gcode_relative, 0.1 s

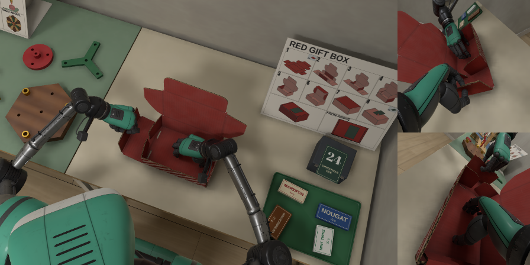R 487 -68 16, 1 1 -100, 11 99 1, 73, tips 15 1 124, 20 90 125, 4 88 125, -12 91 122, -28 91 108. L 491 148 66, 7 -5 -100, -24 97 -7, 0, tips 17 -32 108, 20 -47 107, 7 -45 63, -10 -42 56, -22 -42 51. Base. Camera 91 -219 1226, 38 12 -92, 34 -94 2

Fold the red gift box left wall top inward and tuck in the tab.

T1 G91 G1 X0.0 Y0.0 Z0.0 A0.0 B0.0 C0.0 S70.8
T2 G91 G1 X-0.3 Y-9.8 Z7.8 A2.6 B0.4 C-1.0 S0.2
